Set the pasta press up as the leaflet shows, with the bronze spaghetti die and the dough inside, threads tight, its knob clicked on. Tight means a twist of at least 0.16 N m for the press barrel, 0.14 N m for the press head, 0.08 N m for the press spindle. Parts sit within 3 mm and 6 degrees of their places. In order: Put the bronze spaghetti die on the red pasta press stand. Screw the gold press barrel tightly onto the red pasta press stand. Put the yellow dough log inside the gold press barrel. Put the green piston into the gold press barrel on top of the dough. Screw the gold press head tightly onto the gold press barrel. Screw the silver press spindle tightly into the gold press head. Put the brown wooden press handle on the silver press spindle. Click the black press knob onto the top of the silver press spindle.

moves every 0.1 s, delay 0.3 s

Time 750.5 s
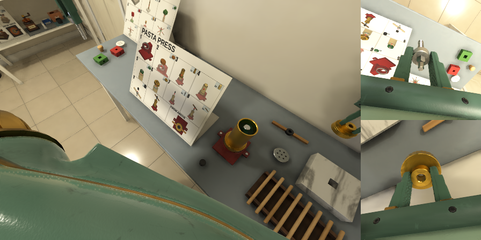C559 R644607306500600501445500584031e630535237 L425553366500600500419500558027e389521307

R459482519500483501500
R463484514500485500500
R467486509500486500500
R477490504500490500500
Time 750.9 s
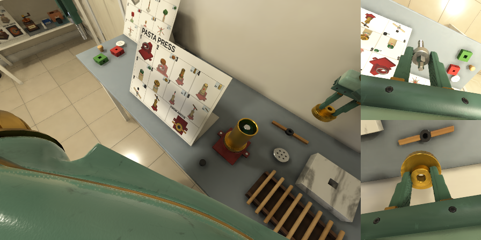C559 R626599318500600501425499566031e625531246 L425553366500600500419500558027e389521307

R485492502500494500500
R487493501500495501500
R484493501500494501500
R476490500500490500500
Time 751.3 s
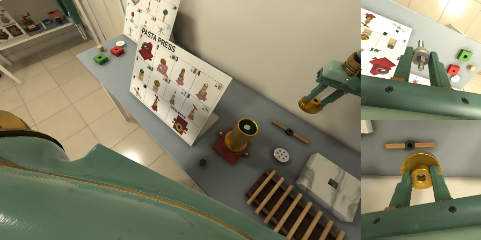C559 R614594322500600501414499552031e622527251 L425553366500600500419500558027e389521307

R466486499500486500500
R459482495500484500500
R455481491500483500500
R454481487500483500500
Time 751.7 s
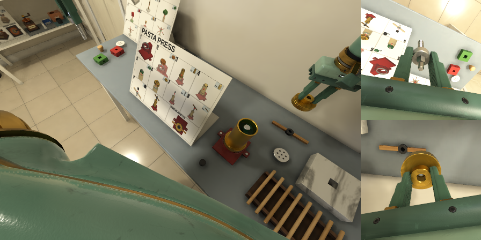C559 R605591322499600501408499540031e620525252 L425553366500600500419500558027e389521307

R453481483500482501500
R454482480500482501500
R457483478500484500500
R462486478499486500500
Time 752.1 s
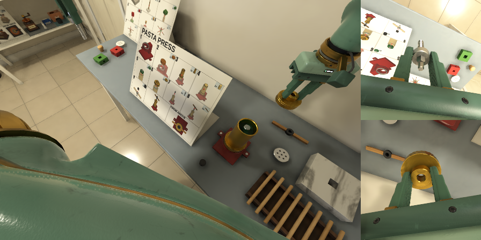C559 R585583318500600501401499515031e618519254 L425553366500600500419500558027e389521307

R468488480499488501500
R477492484500492501500
R485496489500495500500
R489499491500496500500
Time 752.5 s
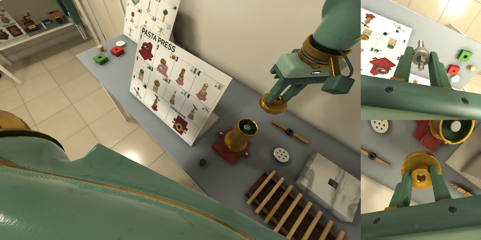C559 R568577309499600501400499491031e615514255 L425553366500600500419500558027e389521307

R488501490500496500500
R483505486500494500500
R479510482500492500500
R481511483500493500500
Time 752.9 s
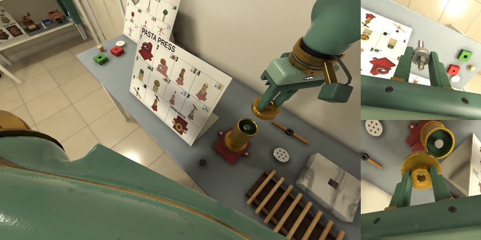C559 R561576304499600501402499483031e614512256 L425553366500600500419500558027e389521307

R487509487500496501500
R494504493499498501500
R498500498
hold
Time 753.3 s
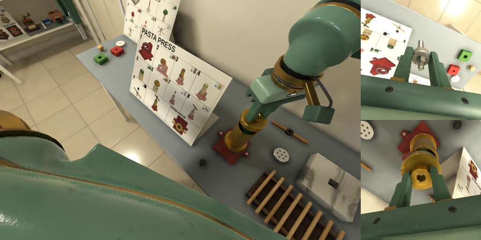C559 R553580298499600501404499473031e613514259 L425553366500600500419500558027e389521307

R500499499
hold
R501500499
R501502498
R501503498
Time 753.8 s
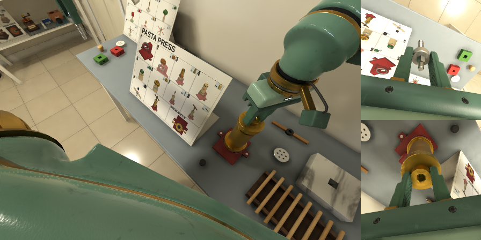C559 R552581297499600500404499472031e612515259 L425553366500600500419500558027e389521307

R501503499
R500504500
R500504499
R500504499
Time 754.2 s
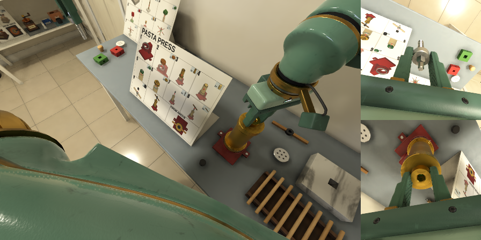C559 R552582296499600500404499472031e613516259 L425553366500600500419500558027e389521307

R500503499501500500500
R500502500
R500501500
hold
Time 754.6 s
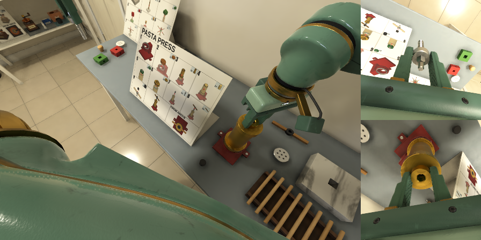C559 R552585296499600500404499472031e613517259 L425553366500600500419500558027e389521307

hold
R500500499500511500500
R500500499500524500500
R500500499500537500500
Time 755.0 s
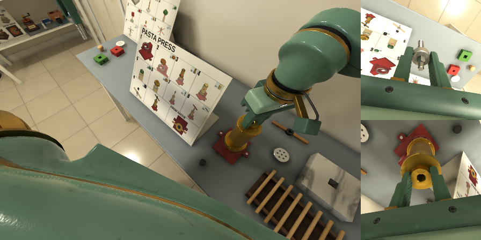C559 R552586296499600500404499472031e613517259 L425553366500600500419500558027e389521307

R499500499500548500500
R499500499500552500500
R500500499500553500500
R500500499500552500500
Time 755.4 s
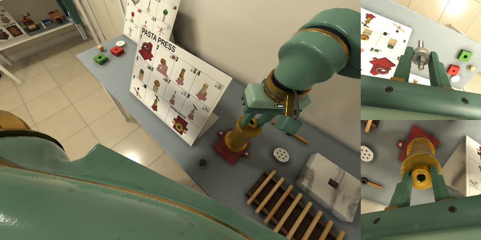C559 R552586296499600501400499506031e613519260 L425553366500600500419500558027e389521307

R500500499500552500500
R500499500500553500500
R500499500500553500500e502515501
R500499500500553500500
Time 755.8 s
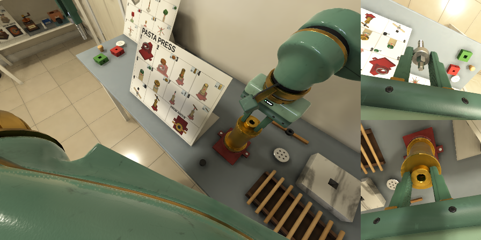C559 R552586296500600502435499576031e614523260 L425553366500600500419500558027e389521307

R500499500500553501500
R500499500500552501500
R500499500500552500500
R500499499500552500500
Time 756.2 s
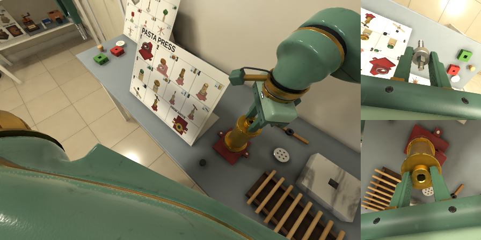C559 R551586296501600501520499598031e614528261 L425553366500600500419500558027e389521307

R501499499500553500500
R501499499500553500500
R500499499500553500500e498518501
R500499499500552500500
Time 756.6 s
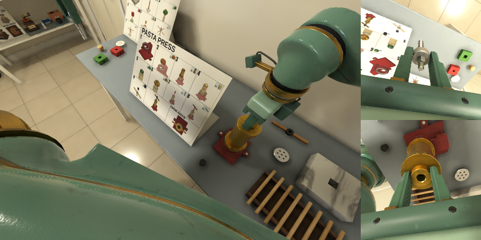C559 R551586297501600500584499554031e614533261 L425553366500600500419500558027e389521307

R500499499500552500500
R500499499500552500500
R500499499500553500500
R500499499500553500500
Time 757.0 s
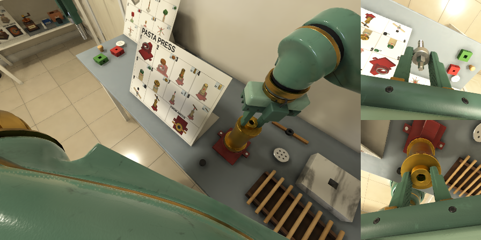C559 R551586297501600499597499476031e613541261 L425553366500600500419500558027e389521307

R500499499500552500500e499507500
R500499499500552500500e501502499
R500499498500552500500e501500499
R500499499500553500500e501499499
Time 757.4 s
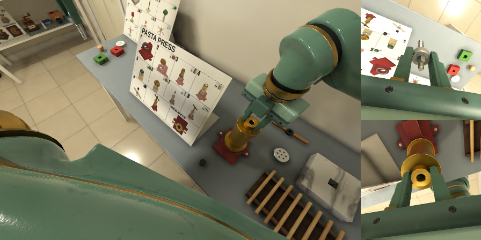C559 R552586297500600499549499413031e612547261 L425553366500600500419500558027e389521307

R500499499500551500500
R500499499500541500500
R500499499500529500500
R500499499500516500500
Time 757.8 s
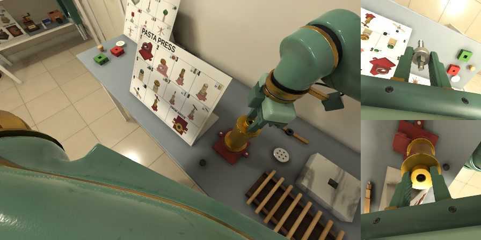C559 R552586297499600499471499404031e613547261 L425553366500600500419500558027e389521307

hold
hold
R500500499500500500514
R500500499501498500510
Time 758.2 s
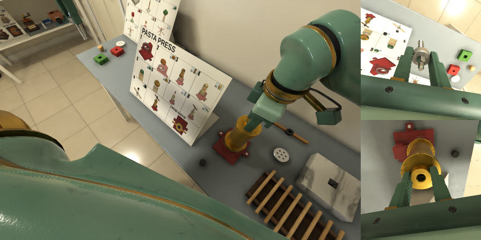C559 R552586297499600499439499421031e612550261 L425553366500600500419500558027e389521307

R500499500501488500500
R500499500500476500500
R500500499499463500500
R500500499500452500500
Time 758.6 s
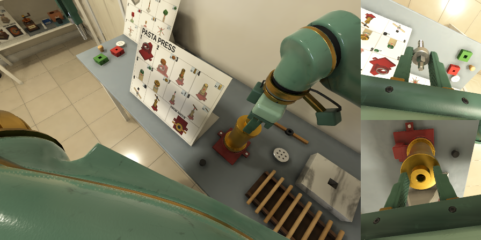C559 R552586297499600500441499419041e612550261 L425553366500600500419500558027e389521307

R500499499500447500500
R499499499500446500500
R500499500500447500500
R500499500500447500500
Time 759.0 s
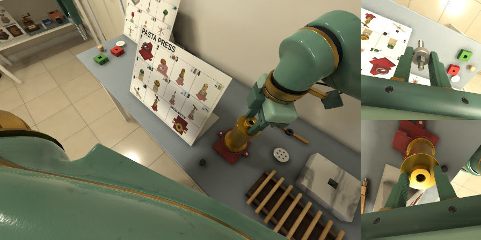C559 R552587297500600499499499400041e613545261 L425553366500600500419500558027e389521307

R500499499500446500500
R500500499500446500500
R500500500500447501500
R500499500500447501500
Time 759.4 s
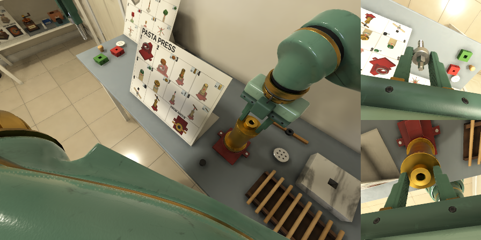C559 R551586297501600499565499424041e614538261 L425553366500600500419500558027e389521307

R500499499500446500500
R500499499500446500500
R500499500500446500500
R500499500501446500500
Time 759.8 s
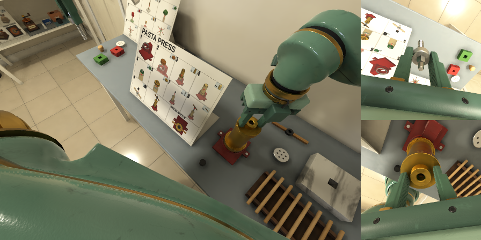C559 R551586297501600499600499496041e614531261 L425553366500600500419500558027e389521307

R500500499500447501500
R500500499500447500500
R500499500500447500500
R500499500500446500500
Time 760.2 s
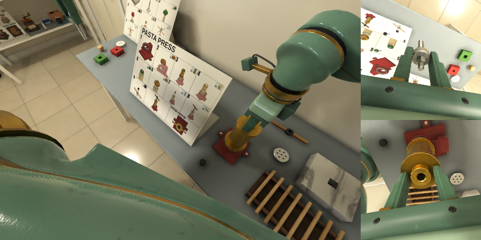C559 R551586296502600501570498571041e614525260 L425553366500600500419500558027e389521307

R500499499500447500500
R501499499500447500500e499493499
R501500500500446500500
R500500500500447500500
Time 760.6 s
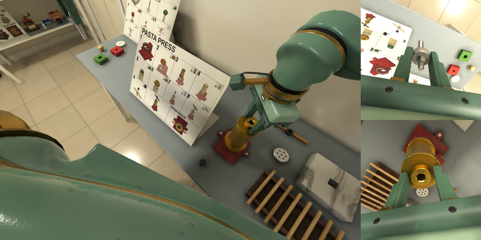C559 R551586296501600501486499599041e613520260 L425553366500600500419500558027e389521307

R499499499500447500500
R500499499500448500500
R500499500500458500500
R501500500500470500485
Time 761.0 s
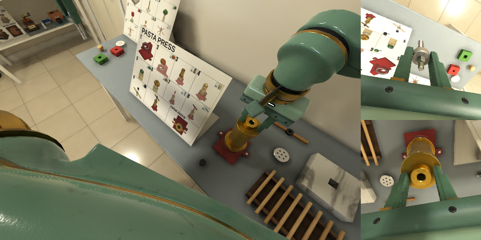C559 R552586296500600502424499565041e612517260 L425553366500600500418500558027e389521307

R500500499500484500500
R500499499500497500500
R500499499500511500500
R500499499500524500500
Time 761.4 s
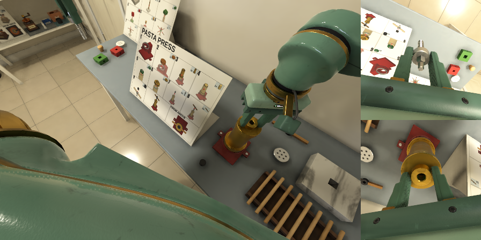C559 R552586296499600501400499507036e612514259 L425553366500600500419500558027e389521307

R500499499500538500492
R500499499500548500500
R500499499499552500500
R501499499499553500500
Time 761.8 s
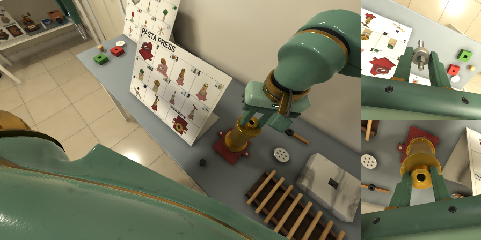C559 R552586296499600501402499520031e612514259 L425553366500600500419500558027e389521307

R501499499500554500500
R501500499500554500500
R501499499500553500500e502512501
R501499499500553500500
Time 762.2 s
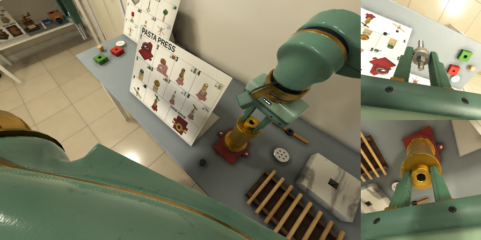C559 R552586296500600501453499588031e613517260 L425553366500600500419500558027e389521307

R501499499500554500500
R501499499500554500500
R501499498500553500500
R501499498500553500500
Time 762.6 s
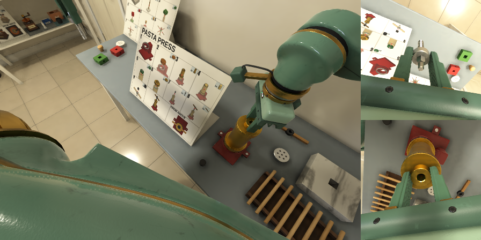C559 R551586296501600501522499597031e614522260 L425553366500600500419500558027e389521307

R501499498500554500500
R500499498500553500500
R500499498500553500500
R500499498500553500500e500516501
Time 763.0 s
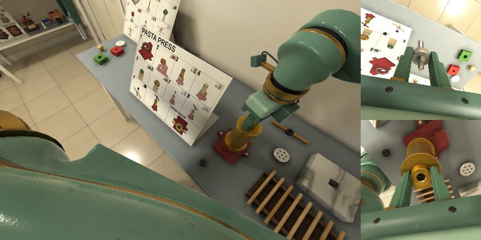C559 R551586296501600500591499540031e614527260 L425553366500600500419500558027e389521306

R500499499500554500500
R500499499500553500500
R500499499500553500500
R500499499500553500500
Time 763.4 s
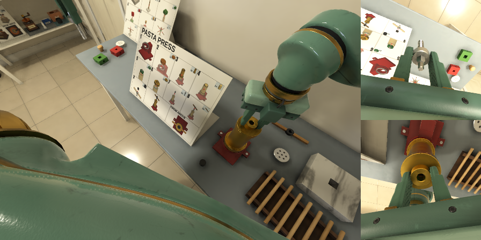C559 R551586297501600499592499461031e614533260 L425553366500600500419500558027e389520306

R500499499500553500500
R500499499500553500500
R500499499500553501500
R500499499500553501500
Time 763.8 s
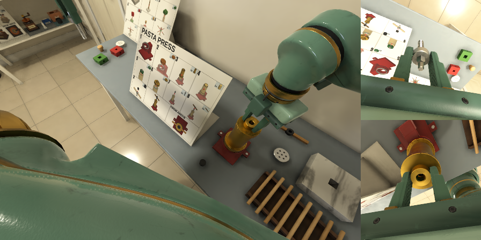C559 R552586297500600499543499410031e614539261 L425553366500600500419500558027e389520307

R500499499500553500500
R500499499500551500500e495518500
R500499499500542500500
R500499499500530500500
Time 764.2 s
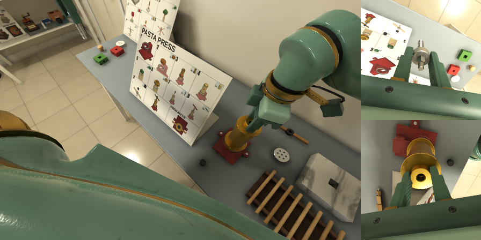C559 R552586297499600499464499407031e613546261 L425553366500600500419500558027e389520307

R500499499500516500500
hold
hold
hold
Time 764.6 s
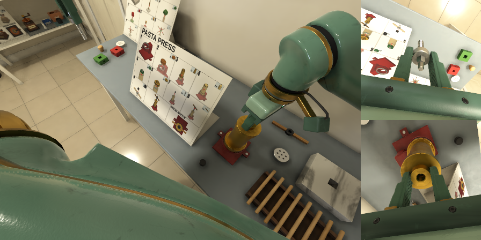C559 R552587297499600500414499449031e611552261 L425553366500600500419500558027e389521307

hold
hold
R500499498
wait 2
R500499498500500500514
R500499498500498500510
R500499499500489500500
R501499500500477500500
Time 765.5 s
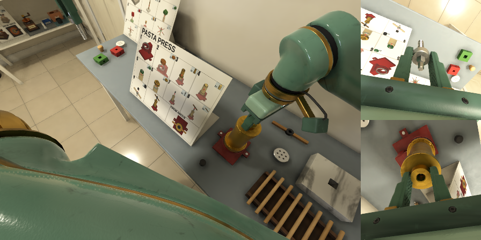C559 R552587297499600500413499450031e611552261 L425553366500600500419500558027e389521307

R501499500500463500500
R500500499500452501500
R500499499500447501500
R500499499500447500500
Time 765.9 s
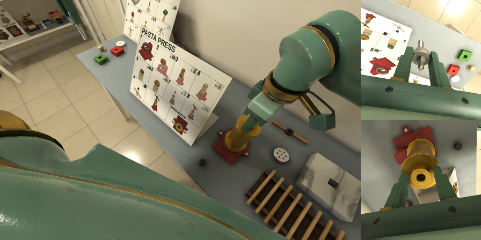C559 R552586297499600499428499430041e612550261 L425553366500600500419500558027e389521307

R500500500501447500500
R500500500500447500500
R500499500500447500500
R500499500500447500500
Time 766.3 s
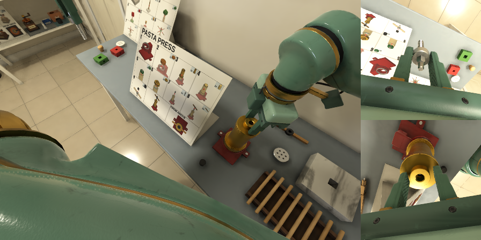C559 R552587297500600499500499400041e613543261 L425553366500600500419500558027e389521307

R500499499500447500500
R500499499500447500500e501490499
R500499499500447500500
R500499499500447501500
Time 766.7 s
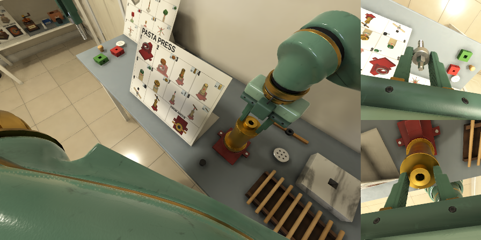C559 R551587297501600499573499432041e614536261 L425553366500600500419500558027e389521307

R500499500500448501500
R500499500500448500500
R500500500500447500500
R500500499500447500500
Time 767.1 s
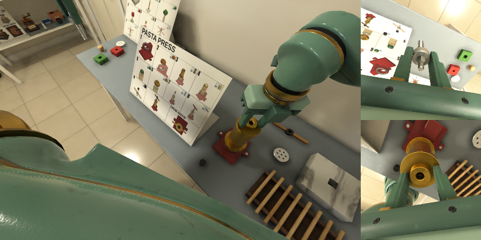C559 R551586297501600499600499506041e615531260 L425553366500600500419500558027e389521307

R500499499500447500500
R500499499500446500500
R500499500500447501500
R500499500500447501500
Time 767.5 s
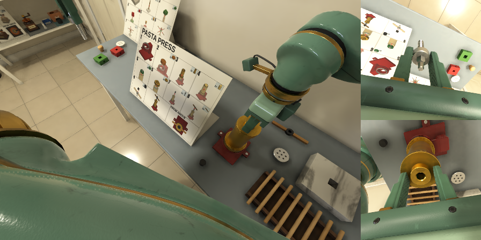C559 R551587296502600500572499570041e614525260 L425553366500600500419500558027e389521307

R500499499500448500500
R500500499500447500500
R500500500500447500500
R500499500500447500500
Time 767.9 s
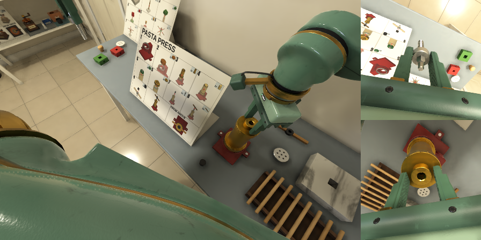C559 R552586296500600501488499599041e613520260 L425553366500600500419500558027e389521307

R500499499500447500500
R500499499500449500500
R500500499500458500500
R500500500500470500485
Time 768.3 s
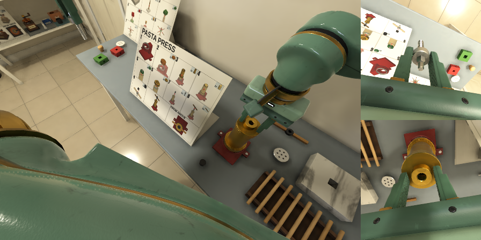C559 R552586296500600501419499559041e612516260 L425553366500600500419500558027e389521307

R500500500500485500500
R500499499500498500500
R501499499500511500500
R501499499500524500500
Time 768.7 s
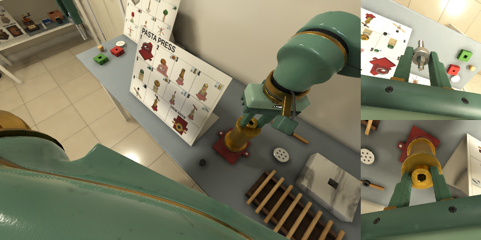C559 R552587296499600501400499507031e612514259 L425553366500600500419500558027e389521307

R501499499500538500492
R501500499500549500500
R501500499500554500500e504511500
R501499499500555500500
